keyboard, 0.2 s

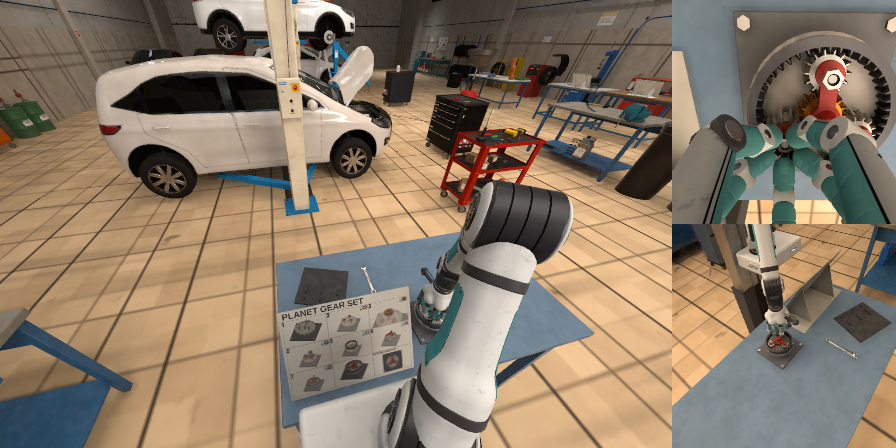R 351 782 448, 0 100 0, 76 0 -65, 15, tips 0 -16 146, 15 -5 146, 8 13 146, -9 12 145, -15 -5 146. Base. Camera 883, 0 63 78, 100 0 0

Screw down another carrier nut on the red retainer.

> q22 z2 little -1 0 1
